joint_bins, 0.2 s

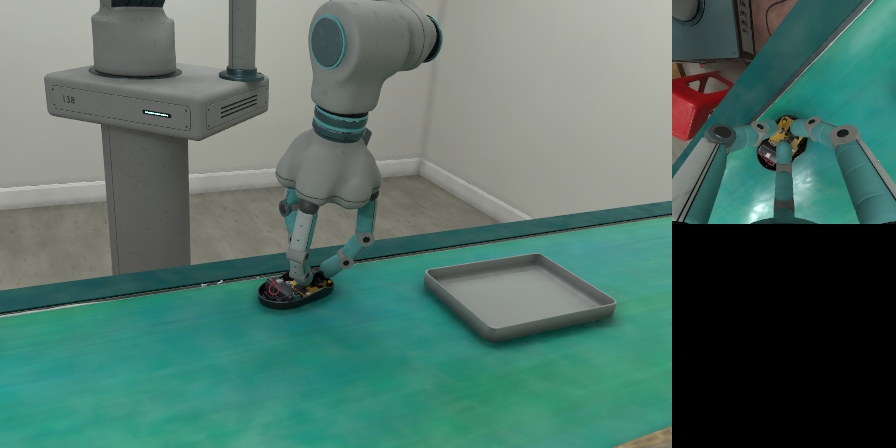R joints -60 49 15 59 0 67 2, 399 518 33, -9 -14 -99, 52 84 -16, 22, tips 0 -21 179, 18 10 179, -18 11 180. Camera 1062 753 388, -88 -28 -39, -33 94 8

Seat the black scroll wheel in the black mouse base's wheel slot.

128 128 128 128 128 128 128 9 128 128 128 128 128 128 128 128 128
